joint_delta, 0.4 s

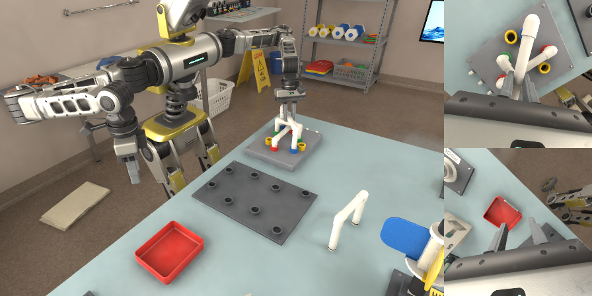R joints 89 99 -76 124 -83 100 -30, 284 -417 232, 0 0 -100, -83 56 0, 44. L joints 80 74 -91 129 79 -74 12, 356 253 123, 13 -11 -99, -70 -71 -1, 19. Torso joints 417. Base. Camera 853 -706 690, -56 62 -55, 76 65 -4

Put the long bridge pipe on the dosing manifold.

L489499495498487510501481 B500500500
